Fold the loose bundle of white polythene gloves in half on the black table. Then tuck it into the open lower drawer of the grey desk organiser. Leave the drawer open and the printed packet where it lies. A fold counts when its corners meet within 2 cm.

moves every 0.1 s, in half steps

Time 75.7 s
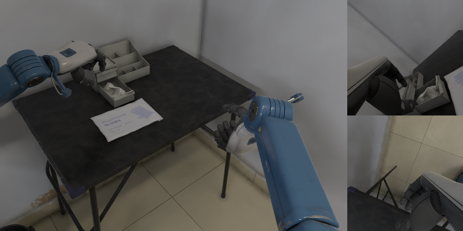C540 R548650431469529590519595476036t515524676i530584678m506579678r483582673l461588655e544599273 L431636474517582555445554436024t521466676i521402678m509438605r486443594l470444584e307647387

L478494480506514482500
L483496486507510488500
L491498493503504492500
hold
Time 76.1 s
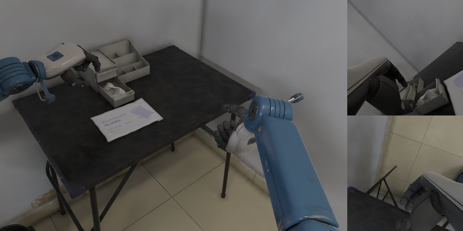C540 R548650432469529590519595476036t515524676i530584678m506579678r483582673l461588655e544599274 L429635471529578556446562443024t521466676i521402678m509438605r486443594l470444584e297644379

hold
L504502498496498505500t500502500i500497500
L508504496493496509500t500506500i500494500
L515506494488492516500t500509500i500491500
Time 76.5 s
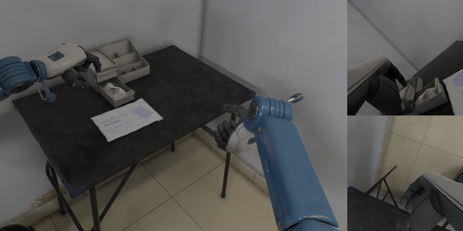C540 R548650432469529590519595476036t515524676i530584678m506579678r483582673l461588655e544599274 L429636471526580555445559440028t521468676i522399678m509438605r486443594l470444584e299644381

L519508492484490520500t500510500i500490500
L522510492479488527500t500509500i500491500
L523514493476488530500
L525516494474488530500
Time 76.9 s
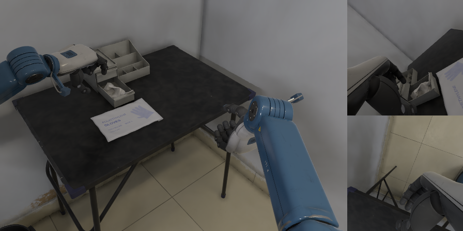C540 R549651432469530590519595476036t515524676i530584678m506579678r483582673l461588655e544599274 L432639470511588547443544431043t521478676i522388678m509438605r486443594l470444584e312647394

L525516494471490531500
L521518496468496528500
L517520501465502526500
L509522507464506520500
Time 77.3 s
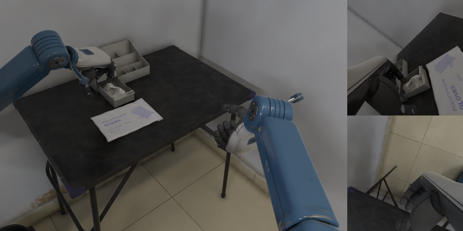C540 R549651432469530590519595476036t515524676i530584678m506579678r483582673l461588655e544599274 L435644468491596528441518421046t521480676i522387678m509438605r486443594l470444584e330646408

L504522511463510514500
L500528513464514510500
L501532511468512505500
L499536507480508502500
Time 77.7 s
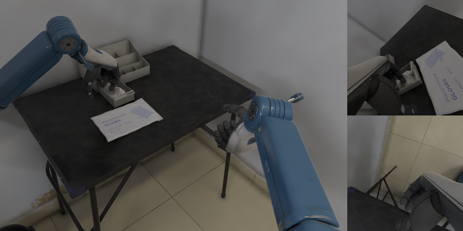C540 R548650432469530590519595476036t515524676i530584678m506579678r483582673l461588655e544599273 L436651470482598502434489426046t521480676i522387678m509438605r486443594l470444584e336644414

L499536502
L498530496500500500500
L501518496
L501508496
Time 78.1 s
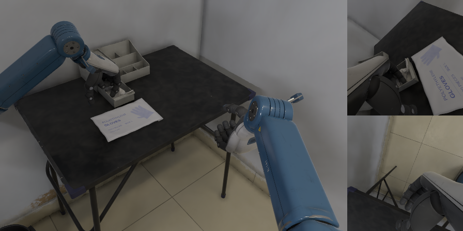C540 R548650432469529590519595476036t515524676i530584678m506579678r483582673l461588655e544599273 L436658470482598499433486427046t521480676i522387678m509438605r486443594l470444584e336645412

hold
hold
hold
L498498499
L500500497498500499500
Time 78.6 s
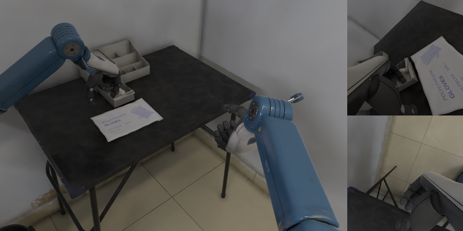C540 R548651432469529590519595476036t515524676i530584678m506579678r483582673l461588655e544599273 L436658470482598499433487427046t521480676i522387678m509438605r486443594l470444584e335645412

L501500496495500493500
L502500491492500491500
L503500490490498487500
L504498488490498487500
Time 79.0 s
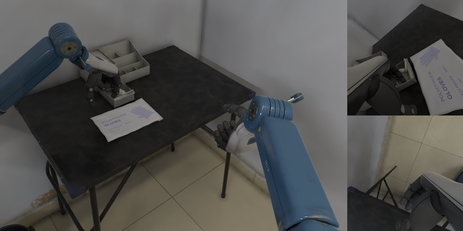C540 R548650432469529590519595476036t515524676i530584678m506579678r483582673l461588655e544599273 L437659469488599494432487428046t521480676i521387678m509438605r486443594l470444584e335646409

L506500487490498484500i500500501
L506500489490498484500
L505500491490498487500
L505498491491498488500
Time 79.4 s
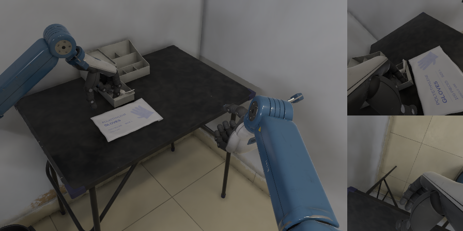C540 R548650431469529590519595476036t515524676i530584678m506579678r483582673l461588655e544599273 L438659466498599487432489428046t521480676i521387679m509438605r486443594l470444584e334649405

L503498490492498491500i500499500
L502498491495498493500
L501498496498500496500
L500498497
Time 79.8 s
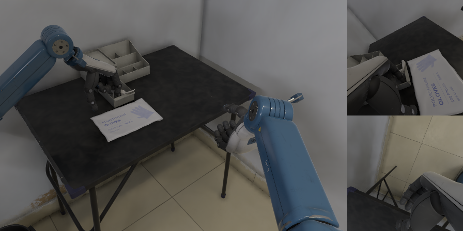C540 R549651432469529590519595476036t515524676i530584678m506579678r483582673l461588655e544599273 L439659465503599483432490427046t521480676i521387679m509438605r486443594l470444584e335651403

Li500500499
hold
hold
L500488497
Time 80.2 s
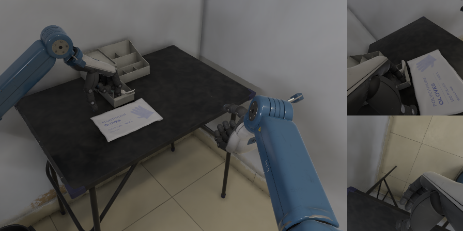C540 R548651432469529590519595476036t515524676i530584678m506579678r483582673l461588655e544599273 L439659465503598483432490427046t521480676i521387678m509438605r486443594l470444584e334651402

L500478497501500498500
L501464496505500497500
L499456494510498497500
L502452494518500496500
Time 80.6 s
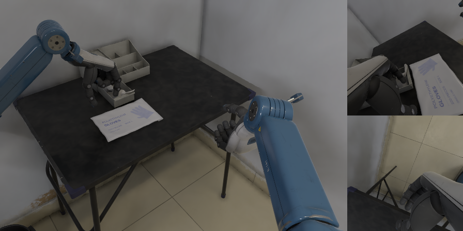C540 R548650432469529590519595476036t515524676i530584678m506579678r483582673l461588655e544599273 L439652465505599488432495426046t521480676i521387678m509438605r486443594l470444584e334650404

L507456495525500497500
L507468495522500497500
L507476495517500498500
hold
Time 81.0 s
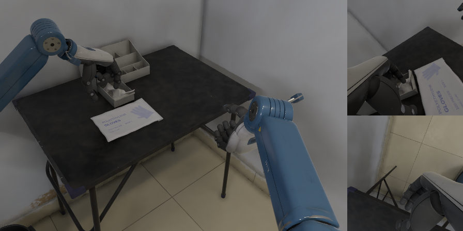C540 R549650431469529590519595476036t515524676i530584678m506579678r483582673l461588655e544599273 L441646465507600502432506427046t521480676i521387678m509438605r486443594l470444584e333650403

hold
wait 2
L500496497
Lt507497501i500495500m500500502
Lt541477498i502477499m499501521r500501507l500500502
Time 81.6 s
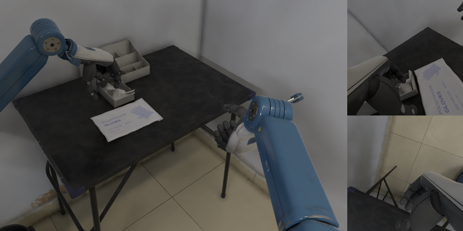C540 R548650432469529590519595476036t515524676i530584678m506579678r483582673l461588655e544599273 L441646465507600502432506427046t523480677i521386678m509438606r486443594l470444584e333650403

Lt570445481i507446488m496459564r497488549l499499523
Lt567417456i510431473m496385561r491428576l489469557
Lt526406438i513440465m499357517r488366543l476408550
Lt488426447i510468475m501397478r491377498l475392513
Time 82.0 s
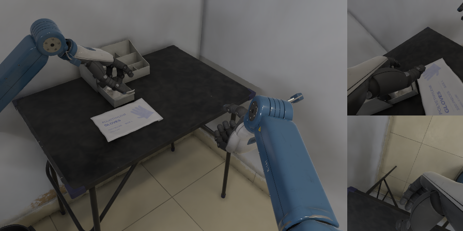C540 R548651432469529590519595476036t515524676i530584678m506579678r483582673l461588655e544599273 L441646465507600502432506427052t604394635i532311652m505330676r476369673l459408645e333650403

Lt478460472i506487487m502459476r499434474l483420479
Lt488489495i500501502m500492494r502484488l496470481
Lt497510510i491532526m499531519r502509507l499494495
Lt491530518i487578541m499599522r503565524l502524515
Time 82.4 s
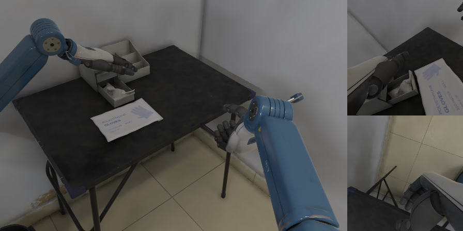C540 R548650432469529590519595476036t515524676i530584678m506579678r483582673l461588655e544599273 L441646465507600502432506427035t585359611i534308650m506298659r476307650l443330626e333650403

Lt474548515i489612530m502636473r508623494l515584517
Lt453556500i496592509m504604434r509617440l524609474
Lt444559494i502552496m504543438r506564430l520580446
Lt446556495i501515497r502514459l513527451
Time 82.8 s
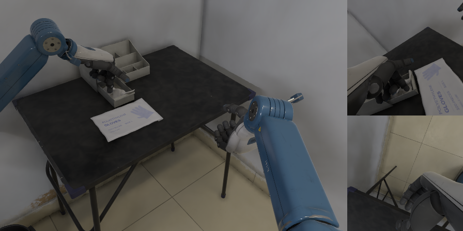C540 R548650432469529590519595476036t515524676i530584678m506579678r483582673l461588655e544599273 L441646465507600502432506427000t581380628i523421680m509437614r485442609l465443609e333650403

Lt453554488m500501492r501502490l504503480
Lt453555486i500503499r500500492l501501492
L504498498504500498500t452555486i501504499m500500498r500499494l500499494
L513500500508500493500t454553488
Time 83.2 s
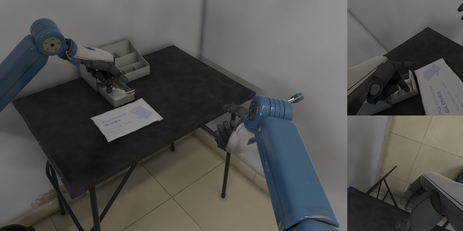C540 R549651432469529590519595476036t515524676i530584678m506579678r483582673l461588655e544599273 L441646466507600503432507427000t556374639i523423679m509438606r486443595l468446586e333650403

L524504501511500489500t477559477i500502500
L534506502515502484500i500504499
L543506503520502480500i500498501
L549508506523500477500i499497501
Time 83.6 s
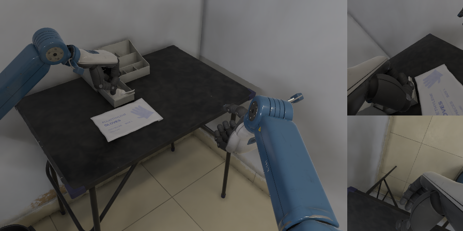C540 R548650432469529590519595476036t515524676i530584678m506579678r483582673l461588655e544599273 L448648467517598512433520429000t545419618i526438675m509438606r486443594l469445584e333653397

L551512507523500477500t488515499i499496502
L548516510520500478500t488514498i499495502
L537518514516500482500t488514499i499491503
L523520516t488514498
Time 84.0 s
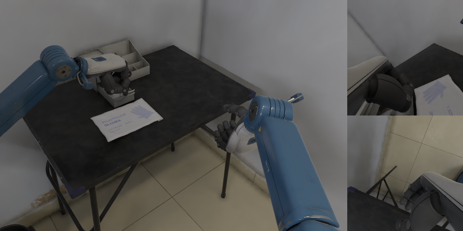C540 R549650431469529590519595476036t515524676i530584678m506579678r483582673l461588655e544599273 L459650470529592524436538433000t545420617i526441674m509438606r486443594l469445584e335657389

L508516516505500494500t488514499
L495508516t488513498
L486502517t488513498i498490504
L484496518t488513499
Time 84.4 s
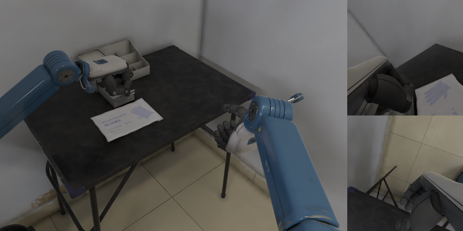C540 R548650432469529590519595476036t515524676i530584678m506579678r483582673l461588655e544599273 L459653474532591526437541434000t545422617i526442673m509438606r486443594l469445584e333657388

L485498516
L486502514
L484506513t488513498
L484508513t488513499i498488504
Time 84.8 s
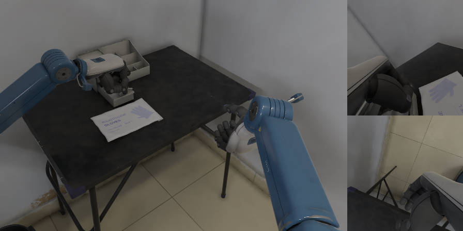C540 R549650431469529590519595476036t515524676i530584678m506579678r483582673l461588655e544599273 L456653478532591526437541434000t545421617i526442673m509438606r486443594l469445584e331656389

L487514510i498487505
L491518505i497486505
L493526502i497485505
L496534502i497484505
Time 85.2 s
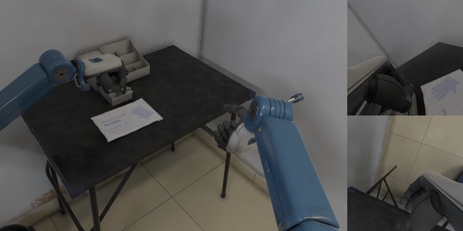C540 R549650431469529590519595476036t515524676i530584678m506579678r483582673l461588655e544599273 L455654479533590527438542434000t545421617i526441673m509438606r486443594l469445584e329655389

L496538502i497483506
R499500502 L496542505i497482506
L496544505t488513498i497481506
hold
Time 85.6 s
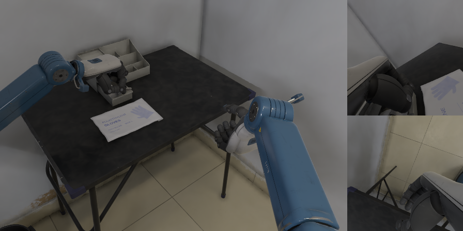C540 R549650431469529590519595476036t515524676i530584678m506579678r483582673l461588655e544599274 L454654479534590527438543434000t545421617i526440674m509438606r486443594l469445584e328655388

Lt488513499i496480506
Li496479506
Li496478506
L498542506t488513498i496476507
L498530506t488513499i495475507
L498518506
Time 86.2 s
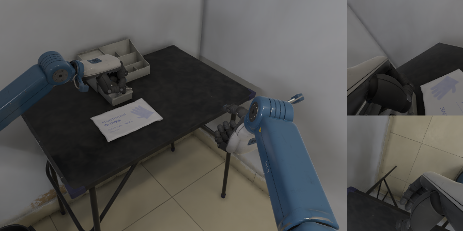C540 R549650431469529590519595476036t515524676i530584678m506579678r483582673l461588655e544599274 L454654478534590527438543434000t545421617i526439674m509438606r486443594l469445584e328655389

L498504506
L498488506i496477506
L499476502t488513498i496476506
L498468499t489512498i496478505
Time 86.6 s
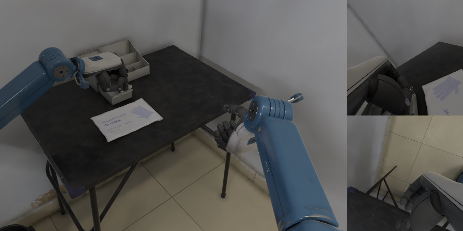C540 R548651432469530590519595476036t515524676i530584678m506579678r483582673l461588655e544599274 L454653480532591526438541433000t536431617i522420680m509438606r486443594l469445584e329655391

R498496496 L498474496t494506497i500501500
L500482497t496504498i502511498
L501490496i502514497
Li501507498
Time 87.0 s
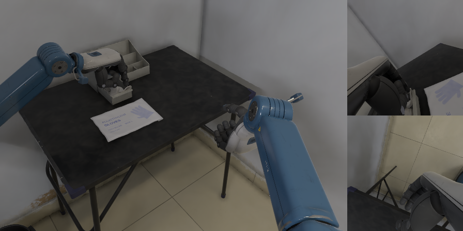C540 R548650432469529590519595476036t515524676i530584678m506579678r483582673l461588655e544599273 L454649480532591526438541434000t530437614i523425679m509438606r486443594l469445584e329654392

R500498497 Li501507498
hold
hold
L508498496495494509500
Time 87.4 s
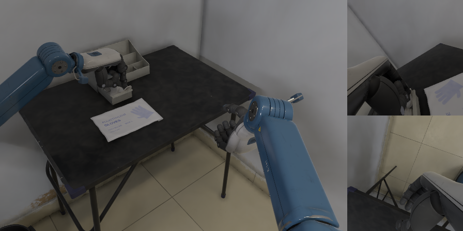C540 R548650431469529590519595476036t515524676i530584678m506579678r483582673l461588655e544599273 L454649479532591526438541434000t530437614i524431677m509438606r486443594l469445584e330654392

L515500494489488517500
L518502496488488519500
L510506500490490515500
L499506507492492514500
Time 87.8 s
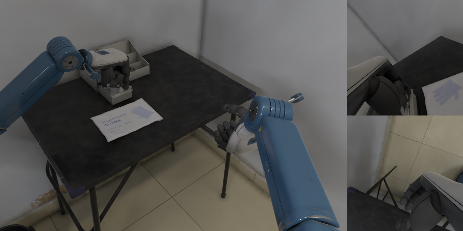C540 R549651432469529590519595476036t515524676i530584678m506579678r483582673l461588655e544599273 L456651479520596521439529426000t530437614i524432677m509438606r486443594l469445584e339654397

L492500514493492512500
L489498517493494512500
L490502515494494511500
L490510510497496508500
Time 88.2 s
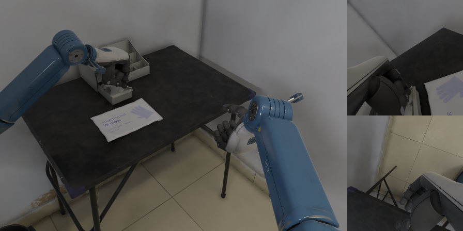C540 R548650431469529590519595476036t515524676i530584678m506579678r483582673l461588655e544599273 L454652482512598517441521422000t530437614i524432677m509438606r486443594l469445584e343653402

L491514505
L492516504
L494518501
L497518498
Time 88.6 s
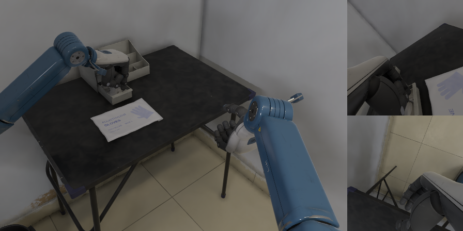C540 R548650431469529590519595476036t515524676i530584678m506579678r483582673l461588655e544599273 L452655483510598517441519422000t530437614i524432677m509438606r486443594l469445584e342653401

L498518496
L499514494
L498510496
L500504497
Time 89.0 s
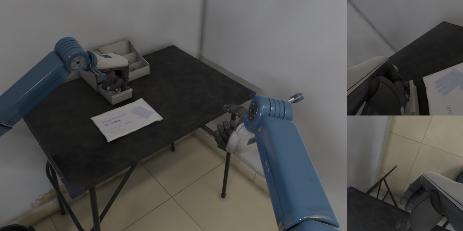C540 R548651431469529590519595476036t515524676i530584678m506579678r483582673l461588655e544599273 L452659483510598517441519422000t530437614i524432677m509438606r486443594l469445584e341654399

hold
hold
hold
L501498496
L503500492
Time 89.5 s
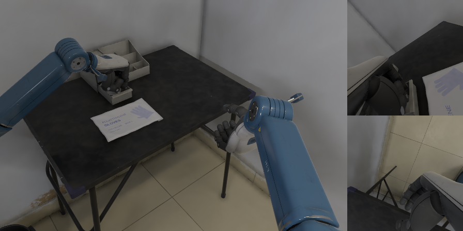C540 R548650432469529590519595476036t515524676i530584678m506579678r483582673l461588655e544599273 L452659483510598517441520422000t530437614i524432677m509438606r486443594l469445584e341654399

L506502489
L507500488
L507498488
L507498488
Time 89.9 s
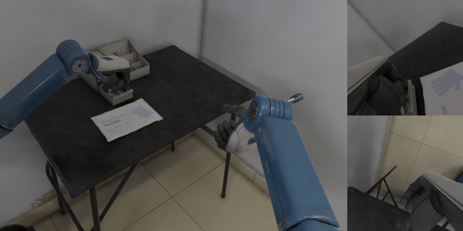C540 R548650431469529590519595476036t515524676i530584678m506579678r483582673l461588655e544599273 L454660481510598517441520422000t530437614i524432677m509438606r486443594l469445584e342654398

L506498489
L506498489
L505498491
hold
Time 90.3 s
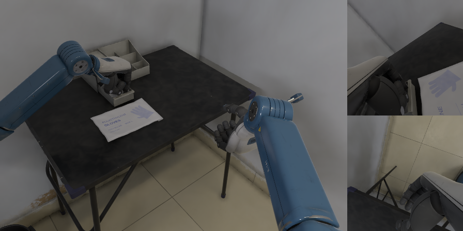C540 R548650431469529590519595476036t515524676i530584678m506579678r483582673l461588655e544599273 L455660480510598517441520422000t530437614i524432677m509438606r486443594l469445584e343655397

hold
hold
L497492500i500501500
L495484503
L493472505
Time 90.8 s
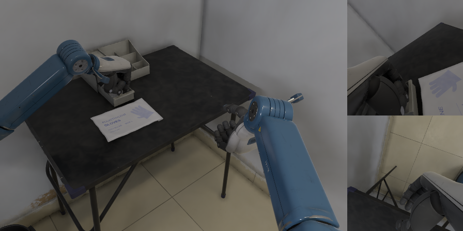C540 R548651431469529590519595476036t515524676i530584678m506579678r483582673l461588655e544599273 L454659480510598517441520422000t530437614i525433676m509438606r486443594l469445584e343655398

L493464502
L491454498499500502500i500498501
L487450494
L476452489499502502500
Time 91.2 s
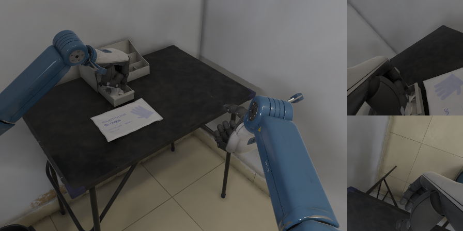C540 R548651431469529590519595476036t515524676i530584678m506579678r483582673l461588655e544599273 L453651480510598517441519421000t530437614i525432677m509438606r486443594l469445584e344653402

L464462482499504502500
L462472477497504500500
L465480480497504500500
L474488485
